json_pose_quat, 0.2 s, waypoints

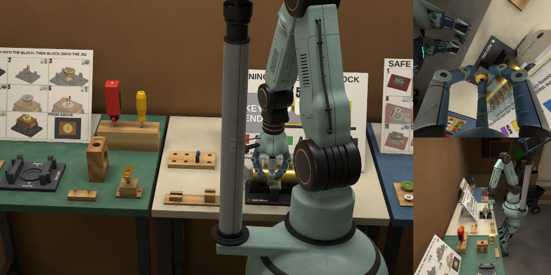R 265 108 92, -3 -1 -100, 100 1 -3, 30, tips 0 -23 147, 20 11 147, -20 12 146. Base. Camera -1268 193 1163, 85 5 -53, 7 -100 1
{"arm": {"position": [0.265, 0.108, 0.092], "rotation": [0.010, -0.703, -0.711, 0.013], "gripper": 0.030, "thumb": [0.000, -0.023, 0.147], "index": [0.020, 0.011, 0.147], "middle": [-0.020, 0.012, 0.146]}, "base": [0.000, 0.000, 0.000]}

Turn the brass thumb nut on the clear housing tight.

{"arm": {"position": [0.259, 0.108, 0.090], "rotation": [0.012, -0.703, -0.711, 0.014], "index": [0.020, 0.011, 0.146]}}
